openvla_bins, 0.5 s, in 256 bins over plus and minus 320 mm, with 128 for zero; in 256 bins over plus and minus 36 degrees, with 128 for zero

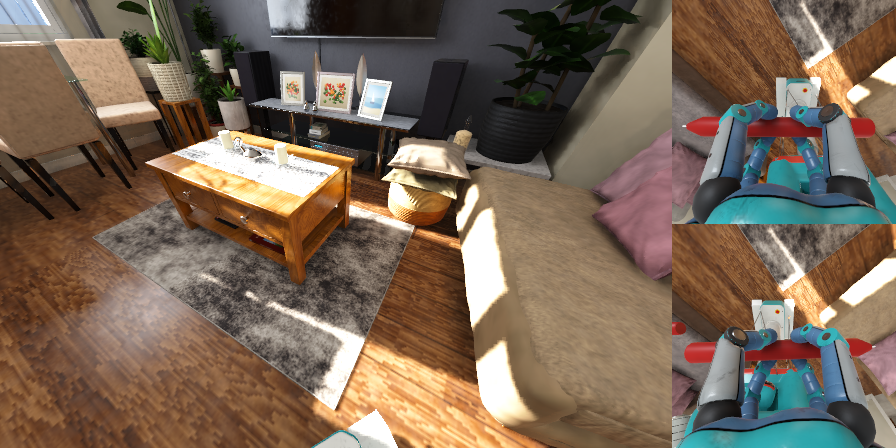R -73 -360 121, 1 77 64, 94 21 -27, 26, tips 0 -19 122, 19 0 122, 0 20 122, -20 0 121. L -299 -231 76, 0 76 65, 33 -61 72, 25, tips 0 18 121, 18 0 122, 0 -20 122, -20 0 122. Base. Head -25 40. Camera 988, 0 -76 -65

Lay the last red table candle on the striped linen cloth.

128 128 128 128 128 128 22 128 128 128 128 128 128 128 128 128 128 128 128 128 128 127 128 128 128 19 128 128 128 128 128 128 128 128 128 128 128 128 68 116 183 128 128
